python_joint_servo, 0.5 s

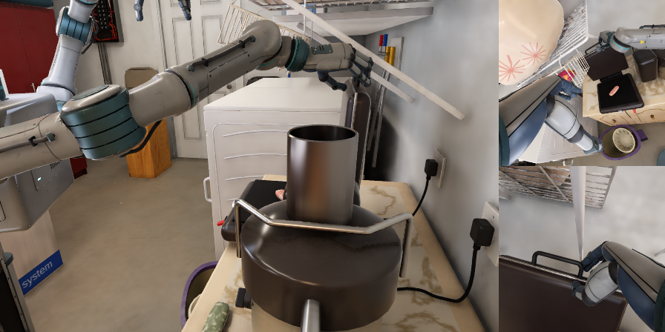R joints 104 16 97 55 26 61 -114, 812 -39 399, 61 30 -73, 78 -39 49, 33, tips 16 30 119, 20 77 123, 4 78 122, -13 77 119, -28 81 107. L joints 170 38 66 86 -18 -120 85, 408 145 560, 0 0 -100, -100 -3 0, 93, tips 15 10 122, 21 -103 119, 4 -105 123, -13 -106 119, -28 -102 98. Torso joints 762. Camera 491 -742 479, 12 93 -34, 99 -14 -3
right.servo_j([1.807, 0.271, 1.694, 0.961, 0.454, 1.063, -1.989])
right.gripper.move(0.033)
right.move_thumb(0.016, 0.030, 0.119)
right.move_index(0.020, 0.077, 0.123)
right.move_middle(0.004, 0.078, 0.122)
right.move_ring(-0.013, 0.077, 0.119)
right.move_little(-0.028, 0.081, 0.107)
left.servo_j([2.962, 0.668, 1.147, 1.508, -0.310, -2.098, 1.488])
left.gripper.move(0.093)
left.move_thumb(0.015, 0.010, 0.122)
left.move_index(0.021, -0.103, 0.119)
left.move_middle(0.004, -0.105, 0.123)
left.move_ring(-0.013, -0.106, 0.119)
left.move_little(-0.028, -0.102, 0.098)
torso.move(0.762)

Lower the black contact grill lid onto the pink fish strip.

right.servo_j([1.831, 0.300, 1.621, 1.121, 0.284, 1.098, -1.870])
right.gripper.move(0.012)
right.move_thumb(0.018, 0.044, 0.115)
right.move_index(0.020, 0.060, 0.120)
right.move_middle(0.004, 0.066, 0.121)
right.move_ring(-0.013, 0.072, 0.119)
right.move_little(-0.028, 0.070, 0.108)
left.servo_j([2.963, 0.678, 1.146, 1.512, -0.313, -2.099, 1.485])
